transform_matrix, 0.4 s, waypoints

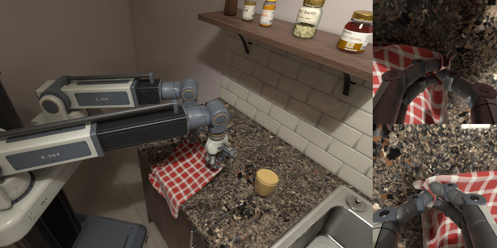R 662 126 93, 9 7 -99, -65 -75 -12, 0, tips 0 -11 145, 12 1 146, -12 1 146. L 545 244 93, 6 5 -100, 74 67 8, 0, tips 0 9 144, 12 -2 145, -12 -2 146. Camera 646 -485 744, -14 78 -61, 98 19 2
right matrix: 0.750 -0.654 0.095 0.662 -0.660 -0.748 0.070 0.126 0.025 -0.115 -0.993 0.093; gripper: 0.000; thumb: 0.000 -0.011 0.145; index: 0.012 0.001 0.146; middle: -0.012 0.001 0.146
left matrix: -0.669 0.741 0.062 0.545 0.744 0.667 0.050 0.244 -0.004 0.079 -0.997 0.093; gripper: 0.000; thumb: 0.000 0.009 0.144; index: 0.012 -0.002 0.145; middle: -0.012 -0.002 0.146

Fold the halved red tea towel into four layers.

right matrix: 0.747 -0.636 0.196 0.693 -0.663 -0.736 0.140 0.143 0.055 -0.234 -0.971 0.175; gripper: 0.001; thumb: 0.000 0.021 0.125; index: 0.012 -0.023 0.131; middle: -0.012 -0.022 0.131
left matrix: -0.669 0.741 0.064 0.577 0.744 0.666 0.057 0.264 0.000 0.086 -0.996 0.175; thumb: 0.000 -0.020 0.125; index: 0.012 0.019 0.133; middle: -0.012 0.022 0.131
